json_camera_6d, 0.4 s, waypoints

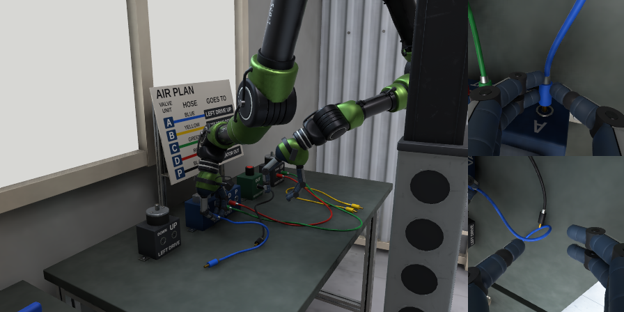R 126 99 1061, -29 94 20, 95 30 -2, 45, tips 0 -32 146, 12 31 147, -12 30 146. L -54 178 1155, 18 88 43, -57 45 -69, 6, tips 0 12 144, 12 -10 146, -12 -12 146. Base. Camera 516, -2 -97 -25
{"right": {"position": [0.126, 0.099, 1.061], "rotation": [0.081, -0.183, 0.980, 0.953, 0.301, -0.023], "gripper": 0.045, "thumb": [0.000, -0.032, 0.146], "index": [0.012, 0.031, 0.147], "middle": [-0.012, 0.030, 0.146]}, "left": {"position": [-0.054, 0.178, 1.155], "rotation": [0.806, 0.123, -0.579, -0.565, 0.450, -0.691], "gripper": 0.006, "thumb": [0.000, 0.012, 0.144], "index": [0.012, -0.010, 0.146], "middle": [-0.012, -0.012, 0.146]}, "base": [0.000, 0.000, 0.000]}

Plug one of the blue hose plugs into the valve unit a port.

{"right": {"position": [0.127, 0.099, 1.061], "rotation": [0.081, -0.184, 0.980, 0.953, 0.301, -0.022], "gripper": 0.045, "thumb": [0.000, -0.032, 0.146], "index": [0.012, 0.031, 0.147], "middle": [-0.012, 0.030, 0.146]}, "left": {"position": [-0.063, 0.176, 1.161], "rotation": [0.806, 0.121, -0.580, -0.566, 0.449, -0.692], "gripper": 0.000, "thumb": [0.000, -0.011, 0.132], "index": [0.012, 0.009, 0.138], "middle": [-0.012, 0.007, 0.137]}, "base": [0.000, 0.000, 0.000]}
